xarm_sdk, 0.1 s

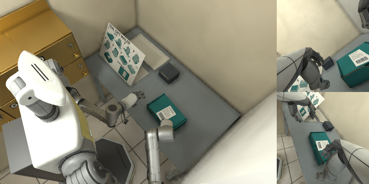R 480 -116 987, -12 -11 -99, 67 72 -16, 58, tips 13 14 134, 25 88 135, 6 88 135, -12 88 131. L 451 128 985, 47 19 -86, -83 -22 -50, 58, tips 13 -14 134, 24 -87 135, 6 -88 136, -12 -88 132. Base. Camera 223 -366 2146, 19 42 -89, 89 -45 -2
right.set_servo_cartesian([480.4, -116.1, 987.4, -170.6, -1.0, 136.7])
right.set_gripper_position(471)
right.move_thumb(12.6, 14.1, 134.1)
right.move_index(24.6, 87.7, 135.1)
right.move_middle(6.5, 87.8, 135.1)
right.move_ring(-11.5, 88.4, 131.1)
left.set_servo_cartesian([451.4, 127.7, 984.6, -149.7, 3.0, -73.3])
left.set_gripper_position(473)
left.move_thumb(12.5, -13.6, 134.0)
left.move_index(24.5, -87.3, 135.4)
left.move_middle(6.3, -87.8, 135.6)
left.move_ring(-11.5, -88.0, 131.7)
base.move(0.0, 0.0, 0.0)

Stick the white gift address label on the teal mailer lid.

finish()
